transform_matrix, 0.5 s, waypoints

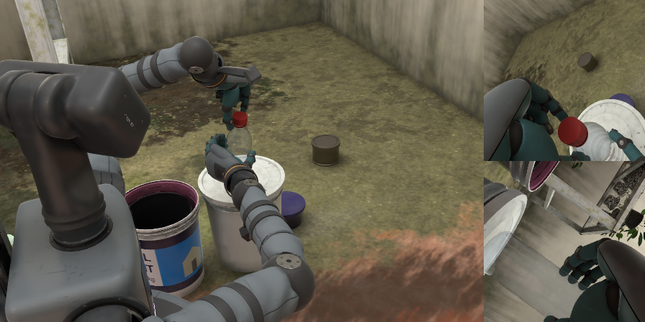R 361 401 338, 62 78 -9, -79 62 -1, 50, tips 15 15 124, 21 81 125, 4 79 125, -12 77 121, -28 75 109. L 366 393 431, 0 16 -99, -71 -70 -11, 25, tips 15 -18 124, 15 -73 125, 6 -43 73, -10 -40 66, -21 -39 59. Camera 132 -583 927, 20 83 -52, 95 -28 -9
right matrix: -0.052 -0.786 0.616 0.361 -0.078 0.618 0.782 0.401 -0.996 -0.007 -0.094 0.338; gripper: 0.050; thumb: 0.015 0.015 0.124; index: 0.021 0.081 0.125; middle: 0.004 0.079 0.125; ring: -0.012 0.077 0.121; little: -0.028 0.075 0.109
left matrix: 0.709 -0.706 -0.004 0.366 -0.696 -0.700 0.160 0.393 -0.116 -0.111 -0.987 0.431; gripper: 0.025; thumb: 0.015 -0.018 0.124; index: 0.015 -0.073 0.125; middle: 0.006 -0.043 0.073; ring: -0.010 -0.040 0.066; little: -0.021 -0.039 0.059

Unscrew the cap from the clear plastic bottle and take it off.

right gripper: 0.035; thumb: 0.018 0.045 0.117; index: 0.020 0.061 0.122; middle: 0.004 0.072 0.124; ring: -0.012 0.075 0.122
left matrix: 0.700 -0.712 -0.058 0.371 -0.692 -0.696 0.191 0.392 -0.176 -0.094 -0.980 0.431; gripper: 0.023; thumb: 0.015 -0.021 0.124; index: 0.015 -0.074 0.125; middle: 0.006 -0.043 0.075; ring: -0.010 -0.040 0.067
